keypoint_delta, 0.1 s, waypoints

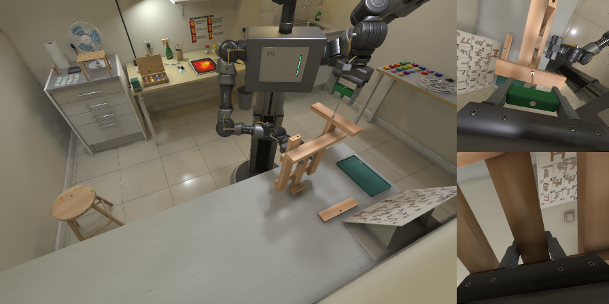R 345 724 633, 50 -2 -87, 87 0 50, 48. L 418 427 687, 0 100 0, -54 0 84, 75. Base. Camera 975, -1 73 69, 100 2 0

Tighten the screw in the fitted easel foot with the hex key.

R499503499510502506492502497 L498502498582500503419501503 B500500500
